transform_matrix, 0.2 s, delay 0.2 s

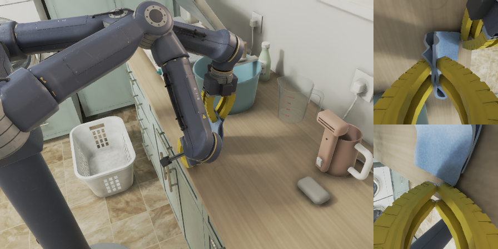R 491 -208 15, 11 67 -73, -12 -72 -68, 0. L 602 -225 127, -15 2 -99, -97 17 15, 2. Camera 161 -880 740, 36 69 -63, 86 -51 -7
right matrix: 0.986 -0.123 0.114 0.491 -0.168 -0.723 0.670 -0.208 0.000 -0.680 -0.733 0.015; gripper: 0.000
left matrix: -0.170 -0.974 -0.146 0.602 -0.985 0.168 0.024 -0.225 0.001 0.148 -0.989 0.127; gripper: 0.002

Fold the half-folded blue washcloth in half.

right gripper: 0.001
